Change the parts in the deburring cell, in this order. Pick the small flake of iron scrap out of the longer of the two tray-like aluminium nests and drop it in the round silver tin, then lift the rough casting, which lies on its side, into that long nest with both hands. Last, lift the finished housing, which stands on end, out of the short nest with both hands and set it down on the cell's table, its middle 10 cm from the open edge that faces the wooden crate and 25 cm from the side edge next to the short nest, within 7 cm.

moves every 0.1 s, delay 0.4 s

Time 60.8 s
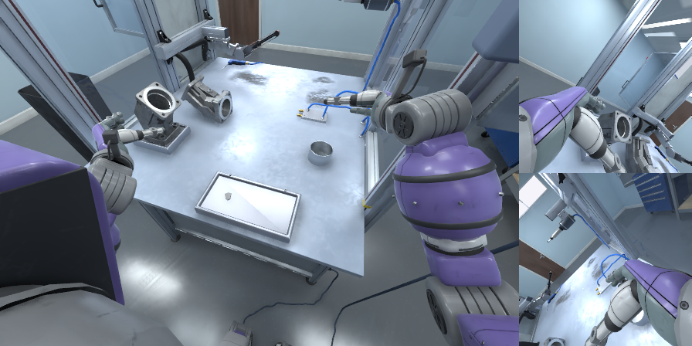C549 R551564360437536569578528556096t515488623i521606624m504606625r487607622e578586256 L426572349527528592594510469096t515512623i521394624m504394625r487393622e412593233

hold
Lm500502500
Li498500500m500519499r500511501
Li496500500m500544485r500542494
Li495500500m502556462r502564467
Lm502542456r503552448
Li498500500m502519468r503525455
Lr501503475
Lm500502493r500500492
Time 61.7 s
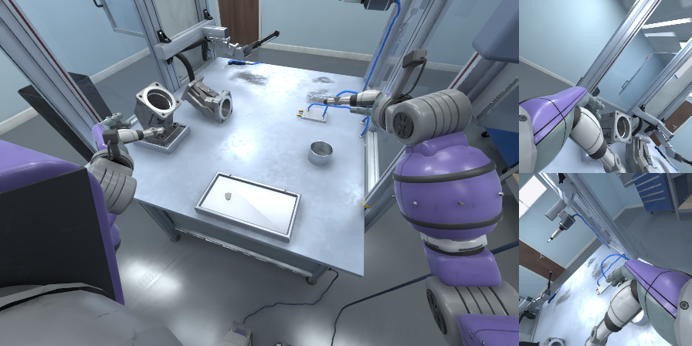C549 R551564360437536569578528556096t515488623i521606624m504606625r487607622e578586256 L427572349527528592594510469086t515512623i518395624m504426618r487421621e412593233

Li499501500m500500495r500500496
R497501499 L504500501500502502500t500494501i499506501
R492502496 L509499502501505505500t500489501i500511501
R487504492500500498500 L518498505501510510500t500488501i500514498
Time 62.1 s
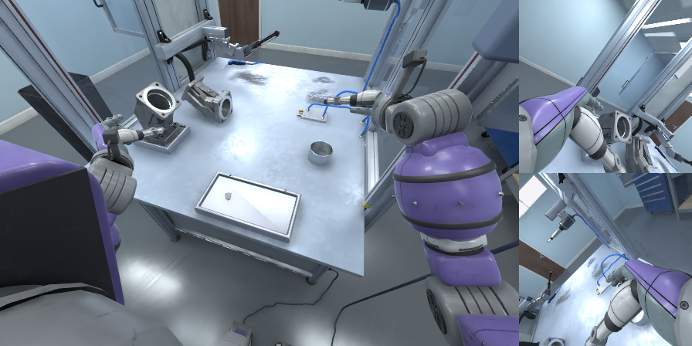C549 R551564360437536569578528556096t515488623i521606624m504606625r487607622e578586256 L426572349527528592594510469071t515512623i516395624m506456579r490460569e412593233

R484506489501500496500 L528497508502516514500t500489499i500513493
R484509486503500491500 L538495510503522519500t500490494i500513486e473481513
R487510483504499486500 L545495511503525523500t500488486i501512485e466474522
R494512481506499481500 L548497509503527526500t500489484i501510490e463468528
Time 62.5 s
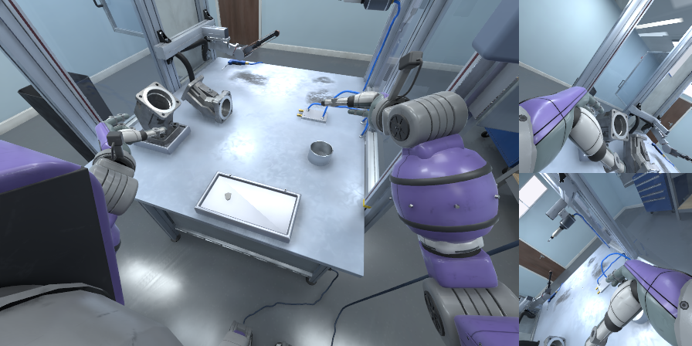C549 R549564359437536569578528556096t515488623i521606624m504606625r487607622e577587255 L429572349530529591592515464059t515504624i515404625m506456574r490460566e411592233

R501512482507499477500 L547501506503528526500t501490488i501503496e466464532
R505514482507499474500 L545507501503529526500t500495494i500502499e469461532
R505511482508499473500 L544509497504529526500t500497498i500502500e473458535
R505512482508499473500 L541514493503529526500t500498499i500501499
